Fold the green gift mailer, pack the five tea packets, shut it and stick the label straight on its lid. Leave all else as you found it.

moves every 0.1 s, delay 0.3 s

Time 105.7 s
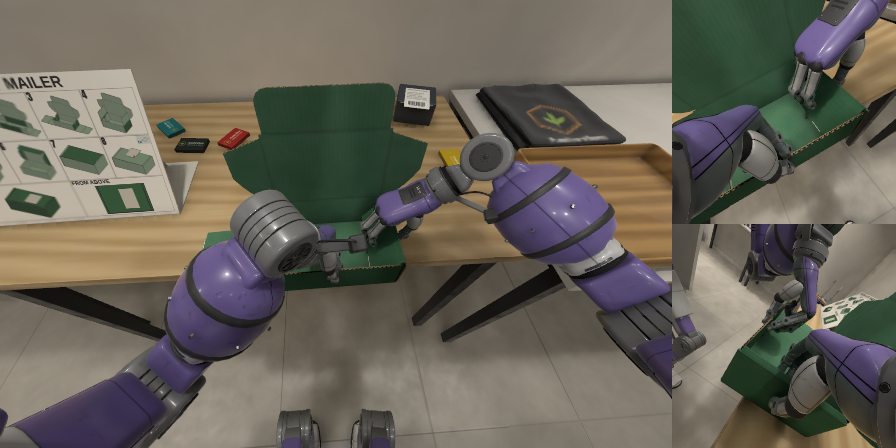C555 R526605319483599498402483487034t516522624i524571625m506571624r490541562e597574268 L500604299523593472499471404000t516461624i526449626m505449625r490457556e440598254 E500555

Rt500511498i499494499m500495499r500501498
R500499500t500513497i499494499m500494499 Li493514494
Rt501515497i500494499
Rt501516496i500494499m500495499 Li494516493
Rt501516496i500494499m500494498 Li495519492m501508496
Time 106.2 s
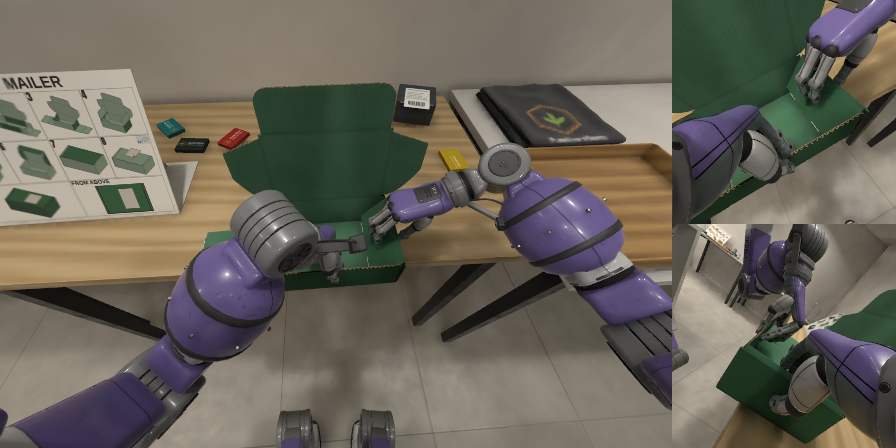C555 R527604319466594496407466487029t515524624i523568625m506568625r490541561e597576263 L500604299523593472499471404000t516461624i527448626m505448625r490457556e440598254 E500555

Rt501517495i499493498m499493498r500500499
Rt502517495i499493498m499493498 Li494516493
Rt502518494
Rt502519494i500495499m500495498r500500499
Rt502519494i500494499m500494498 Li496519491
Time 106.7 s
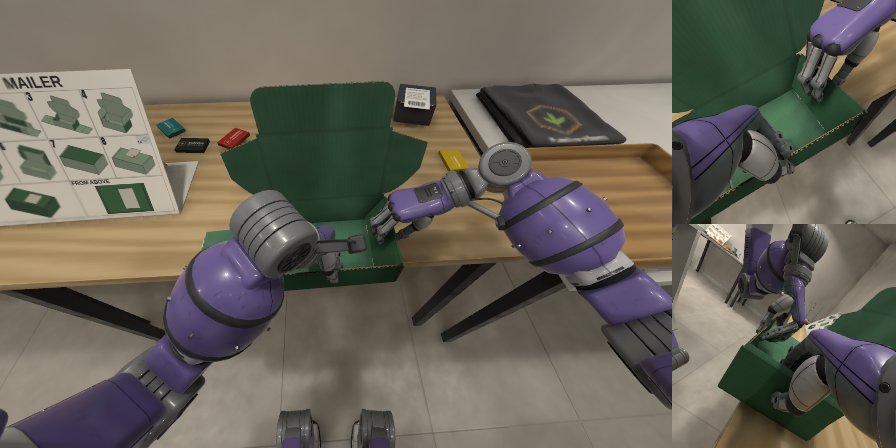C555 R527604319466594496407466487017t515530623i523562624m506562624r490542560e598576263 L500604299523593472500471404000t515461624i526448626m507448625r490457556e440598254 E500555

Rt502520494i499493499
Rt503522493i499492498m500492498
Rt503523492i499491497m500491497r500501499
Rt503525491i499490497m500490497
Rt503526490m499490496
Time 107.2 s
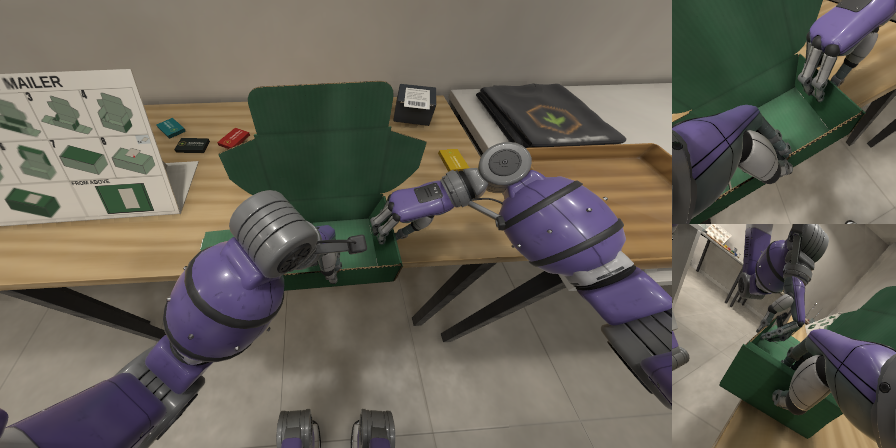C555 R527604319466594496407466487013t515532623i523560625m506560624r490542559e597576263 L500604299523593472499471404000t513461624i523448626m507447625r490457556e440598254 E500555

Rt503527489i498490496r500500499 Lt505466483i496518492m498509496
Ri498490496m499490495
Rt504528488i498489496r500500499
Rt504527489
R497500499500501497500t502514496i499495499m500495498
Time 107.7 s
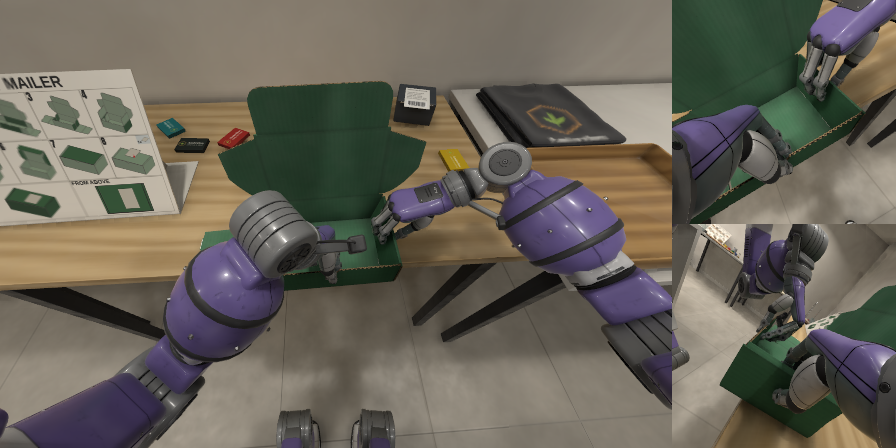C555 R527604319466594496407466488011t515533623i523559625m506559625r490543558e597576263 L500604299523593472499471404000t513461624i523448626m506447625r490457556e440598254 E500555

R497502497500502493500t500501500i500499500m500499500
R496503496501503490500t500499500i500501500m500501500
R497504495501503488500t500502500i500499500m500499500
R497508496501502486500t501503499i500500499m500500499 Lt506467483i496519492
R496510497501501483500
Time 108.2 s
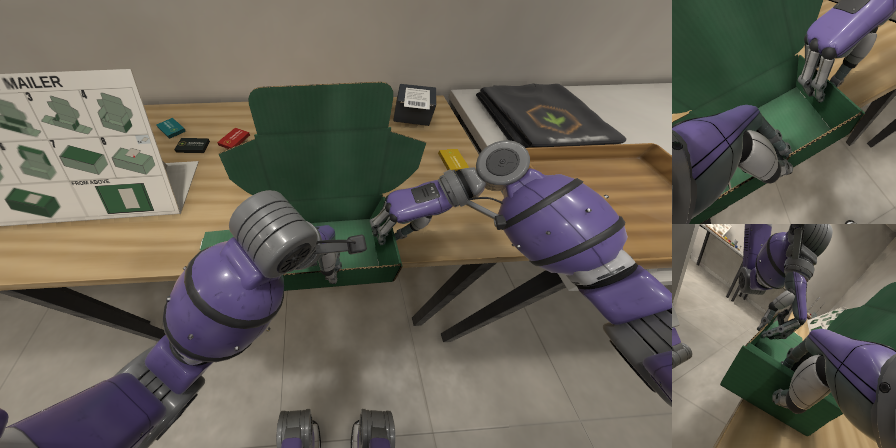C555 R527604319472596497405472489013t514531624i523559625m506559625r490543557e598575263 L500604299523593472499471404000t513461624i523448626m506447625r490457556e440598254 E500555

R497509498501500486500r500500501
R500507499t502504500i500502501m500501501r500499504
R503505500t503514497i499497500m500496499r500497509
R504505500t504525492i498491497m500491496r500498507
Rt505532487i498485494m499485493r500500503
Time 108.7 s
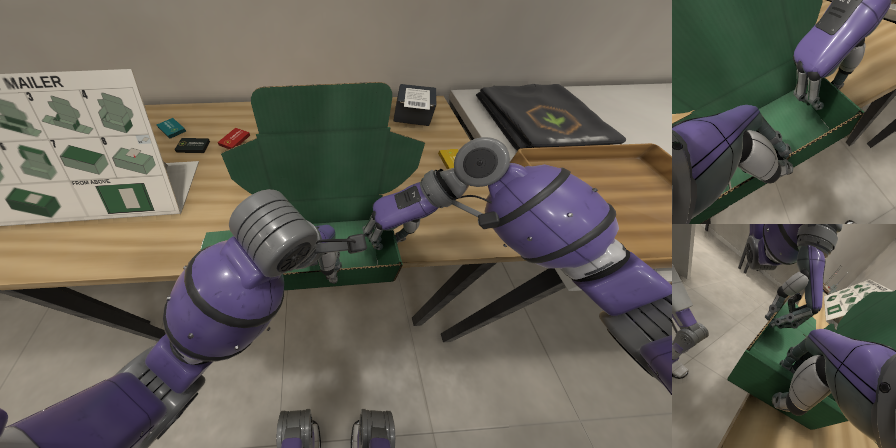C555 R526606318496600501400496491017t513529624i523561625m506560624r490543556e597573268 L500604300523593472499471404000t514461624i523448626m506448625r490457556e440598254 E500555

Rt504530487r500501500
Rt504531487i499489496r500500499
R502506500498501500500r500499499 Lt507466482
Rm500491496r500499499
hold
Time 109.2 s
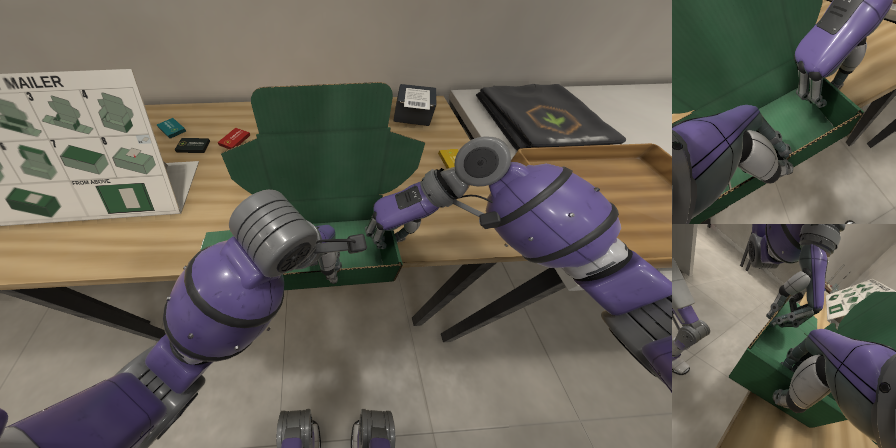C555 R527606318497600502401497490008t514533624i523556623m506555623r490544557e598573268 L500604300523593472499472404000t514461624i523448626m506448625r490457556e440598254 E500555

Rt504531486r500499499
hold
Rt503529488
R501506500498501500500t501514495i499496498m499496498
R500507500498501498500t500499500i500499500m500499500r500500501
R500509501i500501500m500501500r500500501
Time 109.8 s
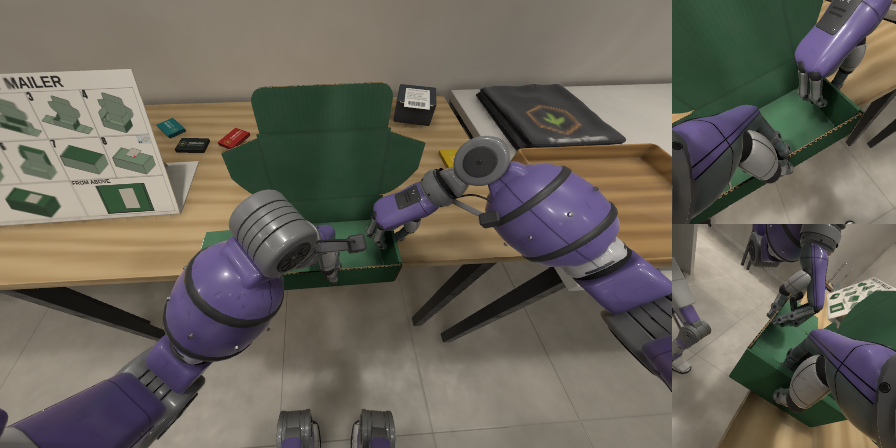C555 R527606318498600502400498491007t514533624i523555624m507555623r489544556e598573268 L500604300523593472499472404000t514461624i523448626m506448625r490457556e440598254 E500555

R501510501
R502511500t500501500i500501500m500501500
R502512500t500500499i500502500m500502500r500500501
R503512500t500496500i500509501m500509501r500500504
Rt501496500i500511501m500511501r500498506
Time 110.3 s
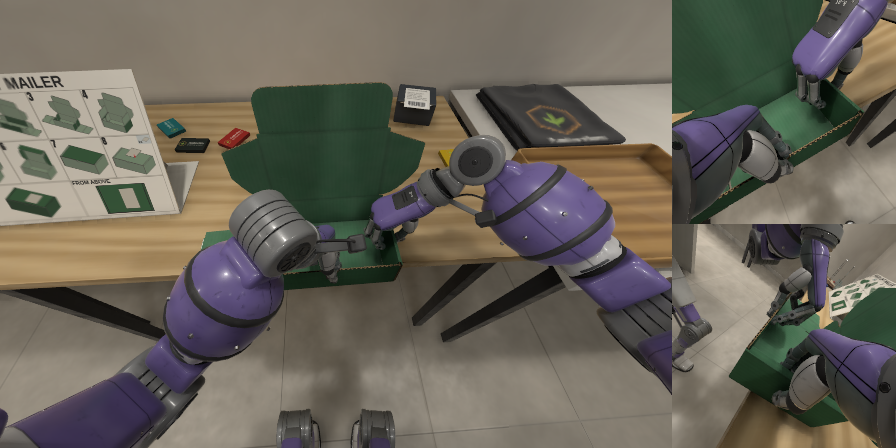C555 R527607319499600502400500491012t514530624i523557624m506557624r490544555e597573269 L500604300523593472499472404000t514461624i523448626m506448625r490457556e440598255 E500555

Ri500512501m500511501r500497511
Rt501499500i500509501m500508501r500498514
Ri500503501m500503501r500499516
R503512500497500499500t500501500i500498500m500499500r500500515
Ri500495500r500501514
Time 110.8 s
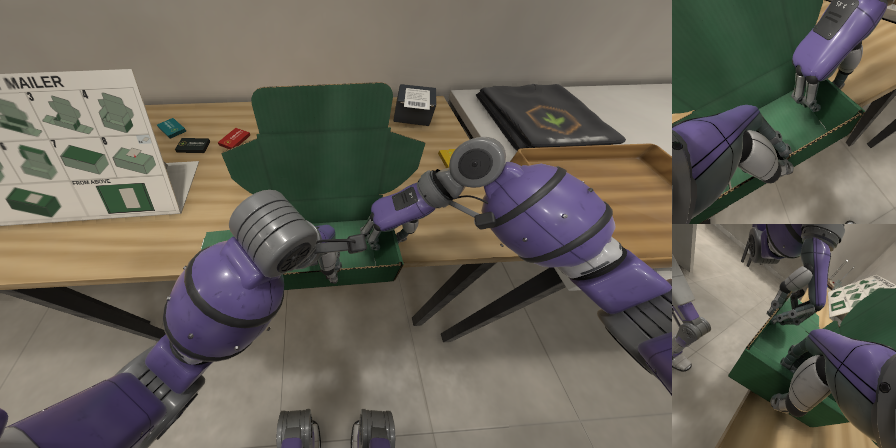C555 R526607319499600502400499491027t515526624i523568625m507568625r490542554e597573268 L500604300523593472499472404000t514461624i523448626m506448625r490457556e440598255 E500555

Rm500497500r500501514
Rm500497500r500502514
Rr500501514
R501511500496500498500t500499500m499500500r499502515
R499507500496500495500i500501500m500501500r499502515
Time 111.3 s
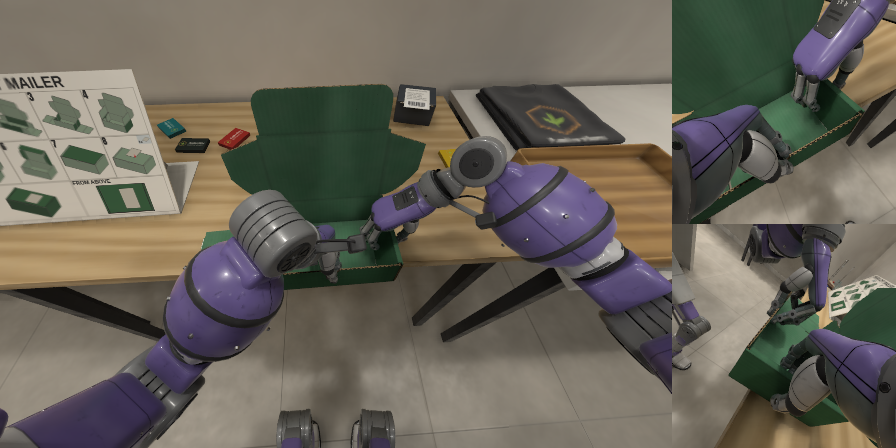C555 R527607319499600503400500491028t515526624i523568626m507569625r490540561e597573269 L500604300523593472499472404000t514461624i523448626m506448625r490457556e440598255 E500555

R498503501497500492500t500498500i500502500m500502500r499503516 Lt508467482m500509495
R497500501497500491500
R499500501498500492500t500505500i500494500m500495500r500501500
R501496502t500505500i500499500m500499500r500499490
Rt501510498i500495499m500496499r500498489 Lm499510495
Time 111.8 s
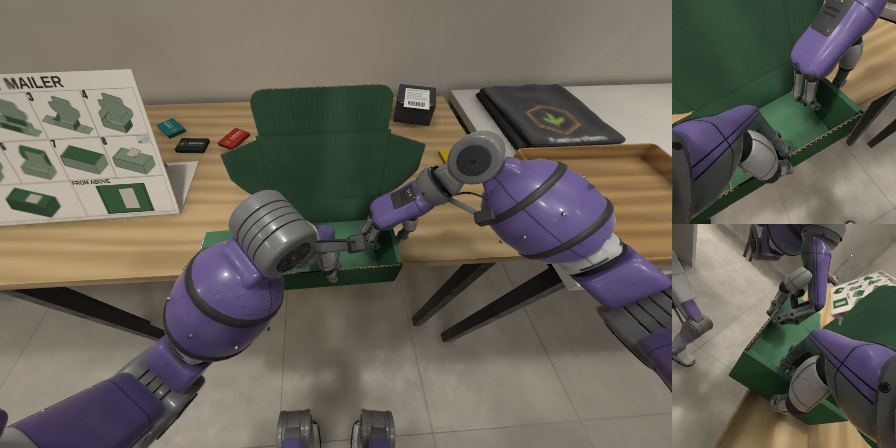C555 R526605319505600503400505491028t515525624i523568626m506568625r490540570e596572270 L500604300523593472499472404000t514461624i523448626m506448625r490457556e440598254 E500555

R501500500t502520493i499491497m500492496
R501500500499499503500t503530488i498485495m499486494r500500497
R502499500499499509500r500500497
R502499500498500515500t503528488i499490497m499492498r500500497
R502499500498501517500t503529488i500495499m500497501r500500497
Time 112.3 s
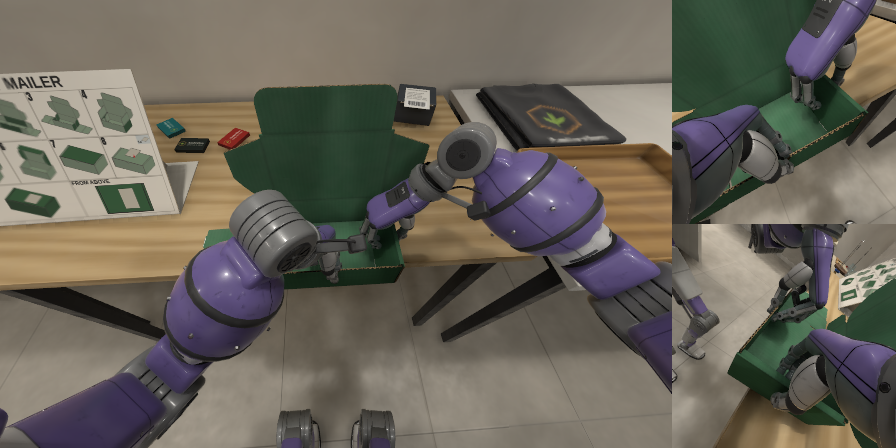C555 R527605319512599502401512491020t515530624i523565625m506565624r490540567e595571273 L500604299523593472499471404000t515461624i523448626m507448625r490457556e440598254 E500555

R501499500498500518500t503528488i500495499m500497500r500500497
R501499500498500518500t503528488i499493498m500495499 Lm498511495
R501499500498500515500t503528487i499490497m500492497r500500497
R500500499499500508500t503527488r500501497e503501494
R498500499t503527488i498489496m500490496
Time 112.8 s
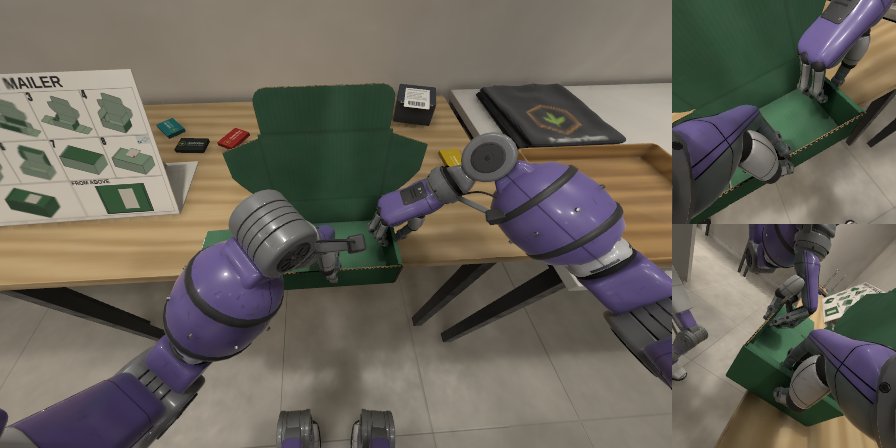C555 R528605319489599499401489491005t515536623i523556623m506556622r490541562e598573266 L499604299523593472499471404000t515461624i523448626m507448625r490457556e440598254 E500555

Rr500501497
hold
R498500499500500501500r500501498
hold
hold
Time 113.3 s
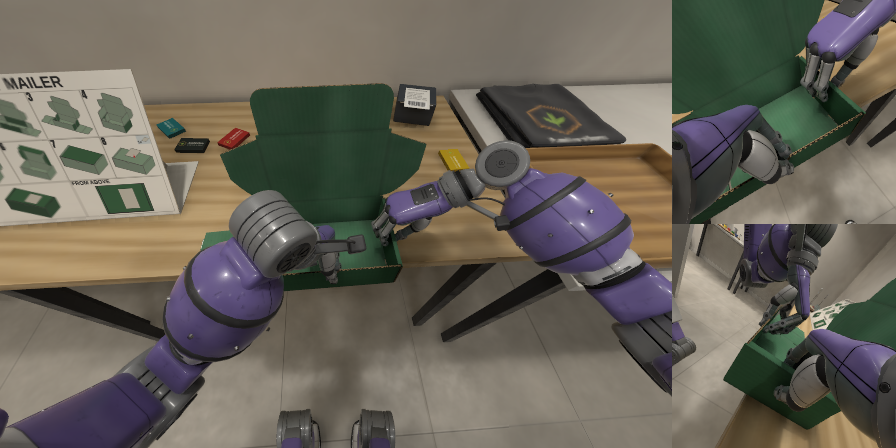C555 R528605319477597498403476491004t515537623i523556624m507556624r490542557e599574264 L500604299523593472499471404000t514462624i523449626m507448625r490457556e440598254 E500555

R496500499500500495500
R495501498501500489500
R494501497501500486500
R495502497501500486500 Lt509466482i496517492
R495503497501500485500
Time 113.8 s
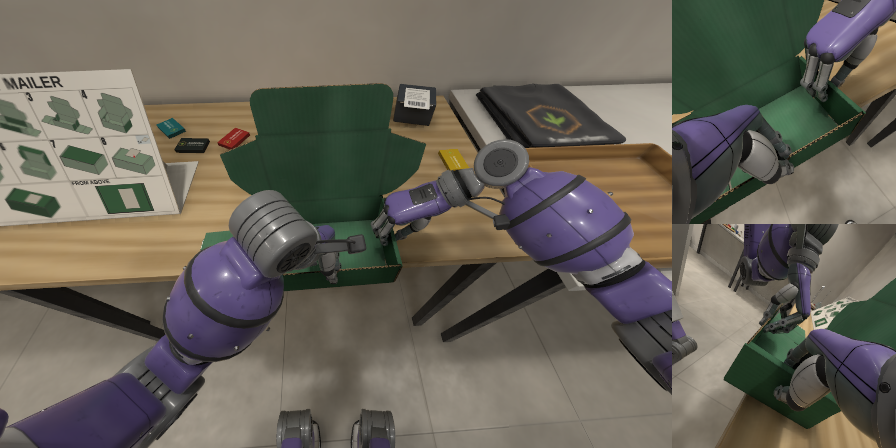C555 R528605319484599499402484491004t515537623i522556624m507556623r490543556e599573265 L499604299523593472499471404000t514462624i523449626m507448625r490457556e440598254 E500555

R495504497501500486500t504529486m499492496
R496503497500500491500
R497504497500500497500t503523491i500494498m499495498
R499506497499500504500t501508498i500498500m500498500
R500508497499499507500t501500500i500501500m501501500
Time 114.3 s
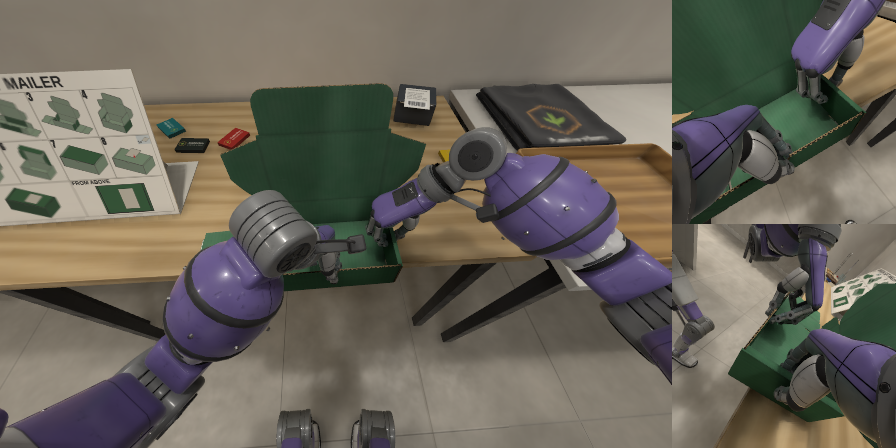C555 R527605319506600501401506492004t514536623i522555623m506555623r490543556e597571270 L500604299523593472499471404000t515462624i524449626m507448625r490457556e440598254 E500555

R500510498499499505500t501499500i499502500m501502500
R500508499t501502500i499500500m501500500
R500508499499500501500t500502499i500501500m500501500
R500509499t500500499i500503500m500503500
Rt501496499i501508501m500508501r500497504
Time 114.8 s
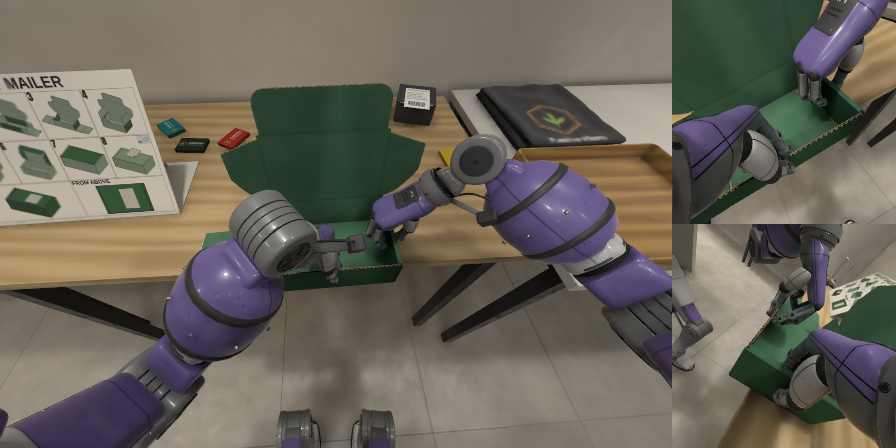C555 R527607319500600501400500491009t514532624i522556624m507556623r490544555e598572269 L500604300523593472499471404000t515462624i524448626m507448625r490457556e440598254 E500555

Rt501496499i501508501m500508502r500498508
Rt502496500i501506501m500506502r500498512
Ri501503501m499503502r500500512
Rt500500501i501502501m499502501r501499511
Rr500500511
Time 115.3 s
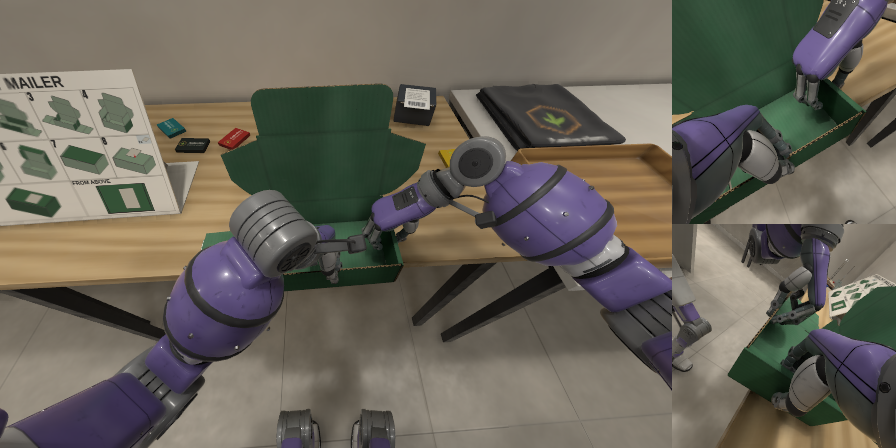C555 R527607319499600502400499491022t515527623i523564625m507564625r490541556e598572269 L500604300523593472499471404000t515462624i524448626m507448625r490457556e440598254 E500555

R502510499m500501500r501498513 Li495517493m498511494
Rr500499514
Rr500500514
Rr499502513 Li493512495m500507496
Rr499503513
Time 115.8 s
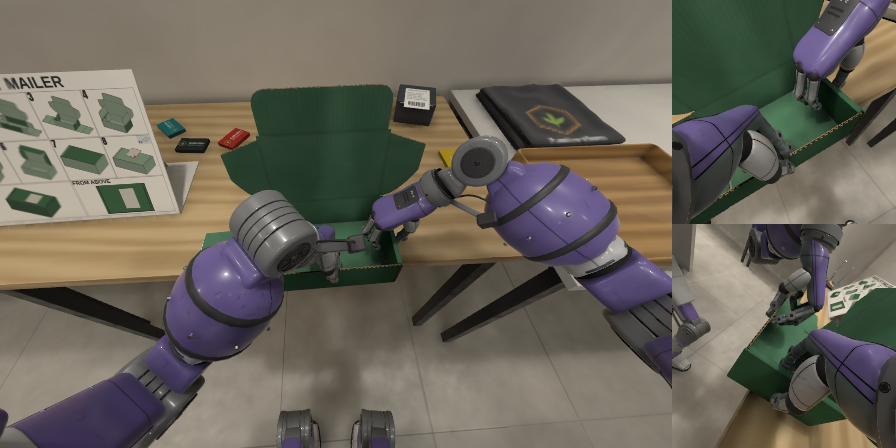C555 R527606319499600503400499491024t515527624i524566626m506566626r491538562e598572269 L499604300523593472499471404000t517462624i527449626m505449625r490457556e440598254 E500555

Rr499504513
R501506499t500497500i500504500m500503500r499505513 Li495517493m500508496
R500489500t500494500i500507500m500506500
R496472502t500497500i500503500m500503500r499505511
R486465505498502499500t500493500i500506500m500506500r500502502
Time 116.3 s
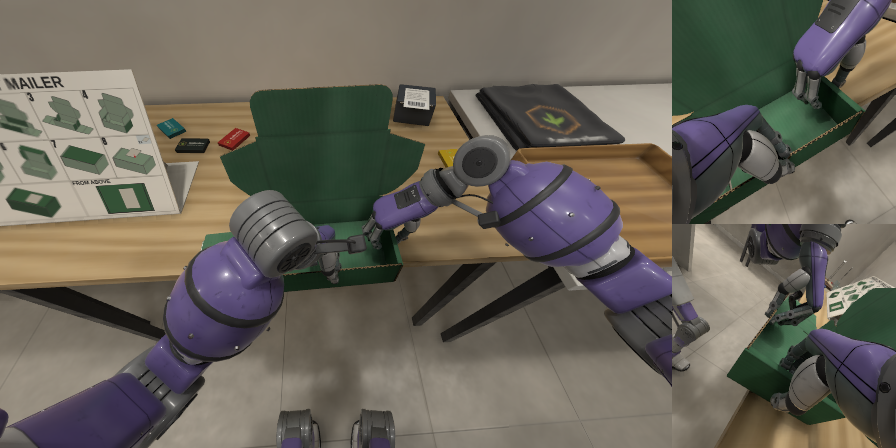C555 R527606319499600503400499492024t515527624i524566626m506566626r491538565e598572268 L500604300523593472499471404000t516461624i523448626m505448625r490457556e440598255 E500555

R475471507499505499500t500498500i500502500m500502500r500499495
R463484510499508500500t500493500i500507500m500507500r500498492
R459498511500508500500t500498500i500502500m500502500
R466517509500507500500t500493500i500506500m500507500r500499495
R479533505500505500500t500490500i500510500m500510500
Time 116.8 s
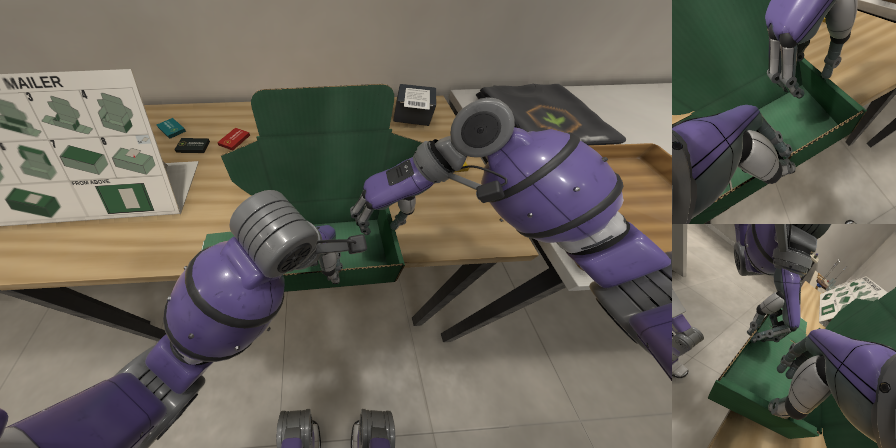C555 R520593320500600500400500496038t515520625i524574626m506573626r490542573e595569275 L500604299523593472499471404000t517462624i525449626m506449625r490457556e440598254 E500555

R491544502t500485500i500515500m500515500 Lt505466483i495516493
R498545500t501485500i500515500m500515500
R501533500r500500499 Li496518492
R500519500 Lt505466483i499521490
R499512500
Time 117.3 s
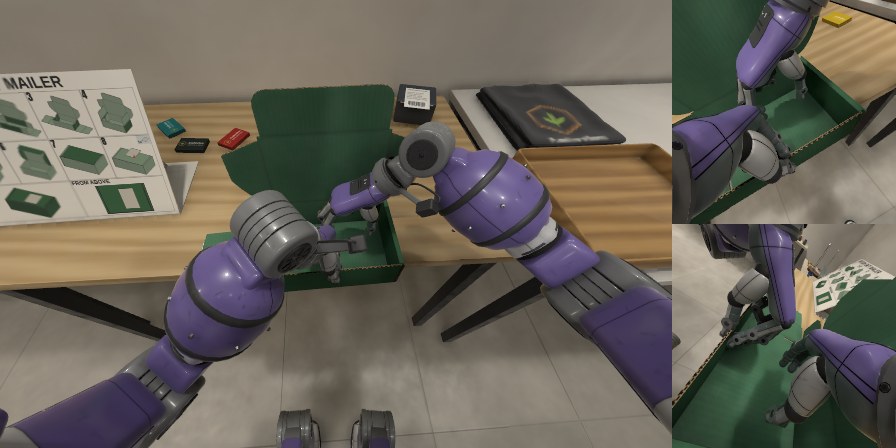C555 R508607323500600499400501505067t514506625i524588626m506588626r490541567e584575278 L500604299523593472499471404000t517462624i521449626m506449625r490457556e440598254 E500555

R499511499t500499500 Li497520491
Li496517493
hold
Rm500502501 Lt502467483i495516494
Rm500503501
